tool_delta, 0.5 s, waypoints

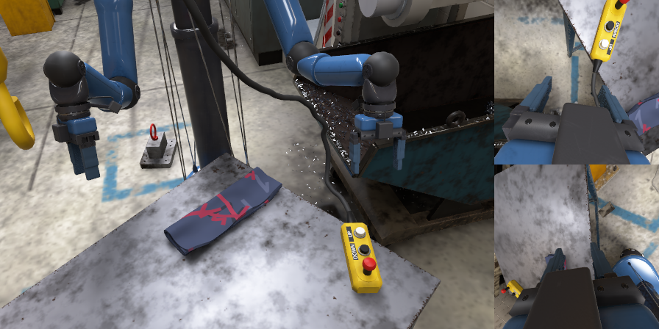R -399 559 627, 1 92 -40, -74 27 62, 52. L 268 626 671, 1 92 -38, -100 -2 -8, 92. Camera 1623, -4 67 74, 100 6 0

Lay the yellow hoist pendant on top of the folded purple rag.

R498501505 L620576549488517511500
